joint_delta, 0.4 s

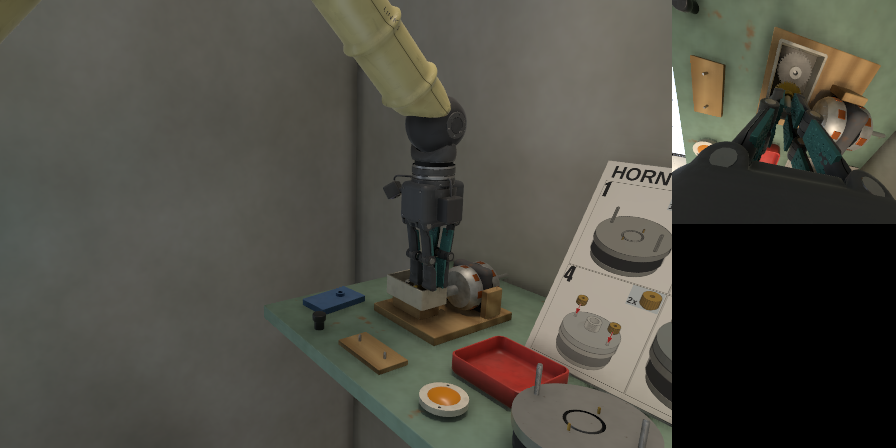R joints 142 -11 -2 97 13 -45 92, 781 -147 86, 1 0 -100, 99 -10 1, 11. Torso joints 505. Camera 204 -656 367, 59 76 -26, 79 -61 0

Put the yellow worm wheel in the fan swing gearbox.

R500500499500500499501510
